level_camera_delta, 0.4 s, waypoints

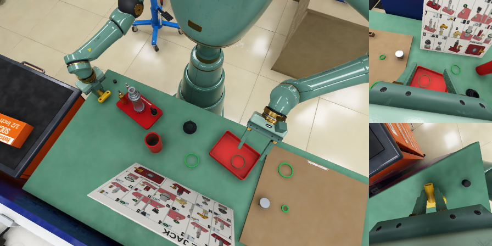R -379 829 477, 0 100 0, 62 0 78, 19. L 226 674 169, -38 67 -64, -86 0 51, 67. Base. Camera 853, 1 93 37, 100 -1 0

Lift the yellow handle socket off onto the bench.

R499507500500500500494 L500500500
